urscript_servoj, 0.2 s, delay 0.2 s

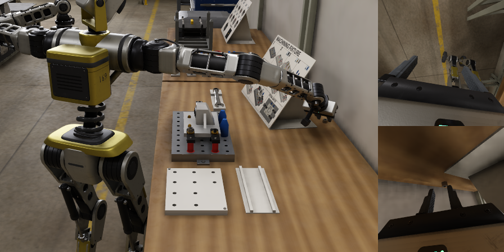R joints 91 89 -123 50 159 -30 116, 398 -757 42, 72 -19 -67, 25 97 0, 31. L joints 89 80 -70 126 101 -105 48, 322 321 182, 0 0 -100, 0 -100 0, 110. Torso joints 431. Base. Camera -1234 -801 690, 86 31 -41, 35 -94 2
servoj([1.5834, 1.5558, -2.1545, 0.8726, 2.7782, -0.5231, 2.0311]) # right
rq_move(182) # right
servoj([1.5567, 1.3950, -1.2278, 2.1985, 1.7663, -1.8376, 0.8297]) # left
rq_move(0) # left
set_torso([0.431])
set_base([0.000, 0.000, 0.0000])

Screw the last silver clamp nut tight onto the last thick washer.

servoj([1.5571, 1.4976, -2.1550, 0.8384, 2.8105, -0.5093, 2.0407]) # right
set_base([0.000, 0.000, 0.0001])
